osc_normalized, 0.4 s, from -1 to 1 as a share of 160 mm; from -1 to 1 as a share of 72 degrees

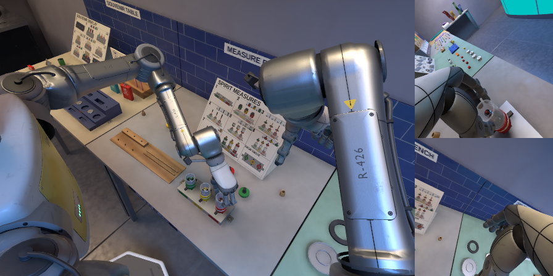R 600 -207 500, 0 0 -100, 100 0 0, 104, tips 9 -10 133, 25 112 135, 7 113 135, -11 113 131. L 525 -45 110, 0 0 -100, -12 99 0, 33, tips 14 -25 134, 26 -74 136, 6 -73 135, -11 -45 61. Base. Camera 250 -416 892, 35 60 -72, 87 -49 1

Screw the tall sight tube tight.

[0.001, -0.007, -0.001, 0.000, 0.000, 0.000, -1.00, 0.000, 0.000, 0.000, 0.000, 0.000, 0.000, 0.000, 0.000, 0.000, 0.000, 0.000, 0.000, 0.015, -0.001, 0.005, -0.001, -0.003, -0.092, 0.65, -0.006, 0.001, 0.001, 0.000, 0.000, 0.000, 0.000, 0.000, 0.000, 0.000, 0.000, 0.000, 0.000, 0.000, 0.000]
